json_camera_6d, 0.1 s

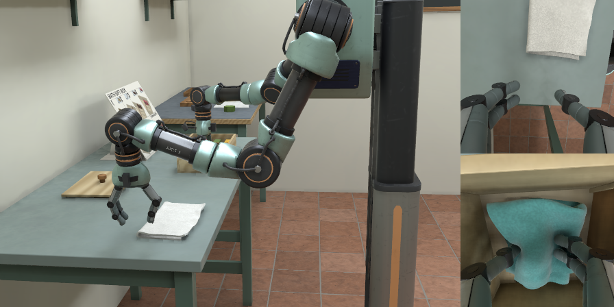R -95 17 2139, 2 97 24, 14 -24 96, 47, tips 0 -32 145, 12 32 146, -12 32 146. L -227 154 1390, 5 91 40, 99 0 -14, 50, tips 0 34 146, 12 -33 147, -12 -33 147. Base. Camera 563, -2 -97 -24
{"right": {"position": [-0.095, 0.017, 2.139], "rotation": [-0.990, -0.013, 0.142, 0.141, -0.244, 0.959], "gripper": 0.047, "thumb": [0.000, -0.032, 0.145], "index": [0.012, 0.032, 0.146], "middle": [-0.012, 0.032, 0.146]}, "left": {"position": [-0.227, 0.154, 1.390], "rotation": [0.128, -0.406, 0.905, 0.990, 0.003, -0.138], "gripper": 0.050, "thumb": [0.000, 0.034, 0.146], "index": [0.012, -0.033, 0.147], "middle": [-0.012, -0.033, 0.147]}, "base": [0.000, 0.000, 0.000]}

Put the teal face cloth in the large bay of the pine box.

{"right": {"position": [-0.095, 0.019, 2.140], "rotation": [-0.990, -0.012, 0.142, 0.140, -0.240, 0.961], "gripper": 0.062, "thumb": [0.000, -0.040, 0.146], "index": [0.012, 0.041, 0.146], "middle": [-0.012, 0.041, 0.146]}, "left": {"position": [-0.227, 0.153, 1.390], "rotation": [0.128, -0.406, 0.905, 0.990, 0.003, -0.138], "gripper": 0.050, "thumb": [0.000, 0.035, 0.146], "index": [0.012, -0.032, 0.147], "middle": [-0.012, -0.033, 0.147]}, "base": [0.000, 0.000, 0.000]}
